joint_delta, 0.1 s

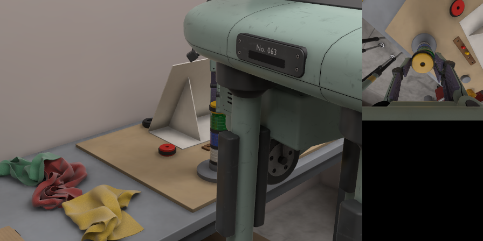R joints 87 110 -63 120 -58 101 -17, 555 -122 224, 0 0 -100, 85 -52 0, 54. Torso joints 584. Base. Camera -424 534 613, 82 -45 -35, -49 -87 -2

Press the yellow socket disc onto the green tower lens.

R502499492497490499499491 B500500500
